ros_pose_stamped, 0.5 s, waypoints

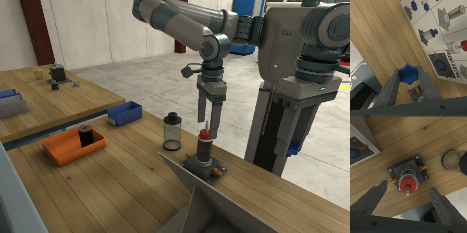R 501 -236 188, 0 1 -100, -78 -63 0, 100. L 627 -3 260, 0 0 -100, 79 -62 0, 40. Base. Camera 1091 -75 536, -80 -38 -46, -44 90 2
right_pose: {position: {x: 0.5006, y: -0.2358, z: 0.1880}, orientation: {x: -0.902, y: 0.431, z: 0.001, w: 0.003}}
right_gripper: {position: 0.1003}
left_pose: {position: {x: 0.6270, y: -0.0033, z: 0.2597}, orientation: {x: -0.899, y: -0.438, z: -0.002, w: 0.000}}
left_gripper: {position: 0.0404}
base: {forward: 0.0000, left: 0.0000, turn_left: 0.000}

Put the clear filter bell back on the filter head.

right_pose: {position: {x: 0.4627, y: -0.3177, z: 0.2472}, orientation: {x: -0.902, y: 0.431, z: 0.001, w: 0.002}}
right_gripper: {position: 0.1022}
left_pose: {position: {x: 0.6265, y: -0.0032, z: 0.2601}, orientation: {x: -0.899, y: -0.438, z: -0.002, w: 0.000}}
left_gripper: {position: 0.0306}
base: {forward: 0.0000, left: 0.0002, turn_left: 0.000}
